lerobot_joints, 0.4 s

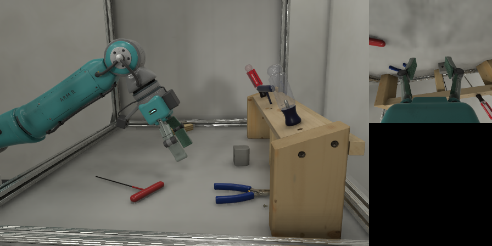R joints -3 24 96 2 -92 8, 995 51 53, 48 7 -87, 4 99 10, 66. Camera 1086 -569 243, -13 97 -21, 99 13 -4
{"j1.pos": -3.4, "j2.pos": 24.3, "j3.pos": 96.4, "j4.pos": 2.4, "j5.pos": -91.5, "j6.pos": 8.0, "grip.pos": 69}

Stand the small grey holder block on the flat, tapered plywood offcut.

{"j1.pos": -6.4, "j2.pos": 30.5, "j3.pos": 84.4, "j4.pos": 0.6, "j5.pos": -79.8, "j6.pos": 1.4, "grip.pos": 69}
